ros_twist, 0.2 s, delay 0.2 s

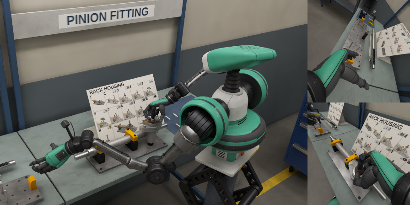R 367 74 158, -15 48 -87, 95 30 1, 14, tips 17 26 107, 18 66 108, 6 44 66, -10 42 59, -22 41 54. L 524 608 163, 88 -3 -48, 13 -95 30, 96, tips 15 12 123, 21 -106 124, 4 -106 125, -13 -107 122, -28 -104 102. Base. Camera -489 1260 1091, 51 -71 -49, -78 -62 8

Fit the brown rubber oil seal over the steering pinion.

right_twist: {linear: {x: 0.000, y: 0.000, z: 0.000}, angular: {x: 0.00, y: 0.00, z: 0.00}}
right_gripper: {position: 0.000}
right_thumb: {thumb_x: 0.002, thumb_y: 0.008, thumb_z: 0.000}
right_index: {index_x: 0.000, index_y: -0.012, index_z: -0.005}
right_middle: {middle_x: 0.000, middle_y: 0.000, middle_z: 0.000}
right_ring: {ring_x: 0.000, ring_y: 0.000, ring_z: 0.000}
right_little: {little_x: 0.000, little_y: 0.000, little_z: 0.000}
left_twist: {linear: {x: 0.000, y: 0.000, z: 0.000}, angular: {x: 0.00, y: 0.00, z: 0.00}}
left_gripper: {position: 0.096}
left_thumb: {thumb_x: 0.000, thumb_y: 0.000, thumb_z: 0.000}
left_index: {index_x: 0.000, index_y: 0.000, index_z: 0.000}
left_middle: {middle_x: 0.000, middle_y: 0.000, middle_z: 0.000}
left_ring: {ring_x: 0.000, ring_y: 0.000, ring_z: 0.000}
left_little: {little_x: 0.000, little_y: 0.000, little_z: 0.000}
cmd_vel: {linear: {x: 0.000, y: 0.000}, angular: {z: 0.00}}
